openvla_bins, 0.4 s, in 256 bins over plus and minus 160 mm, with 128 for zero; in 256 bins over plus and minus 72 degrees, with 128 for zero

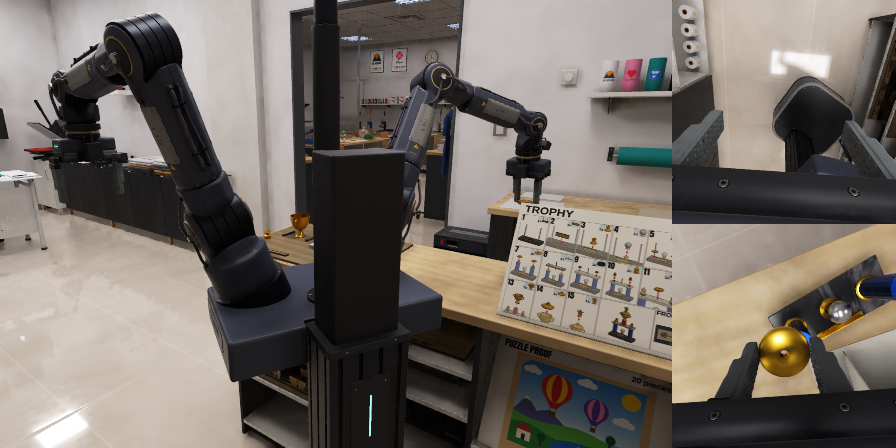R 569 -74 1216, 13 92 37, 64 20 -74, 46. L -546 -70 914, 0 96 27, 58 -22 79, 110. Base. Camera 1361, 0 -96 -27

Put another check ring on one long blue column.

191 143 87 128 133 130 84 128 128 128 128 128 128 255 128 128 128
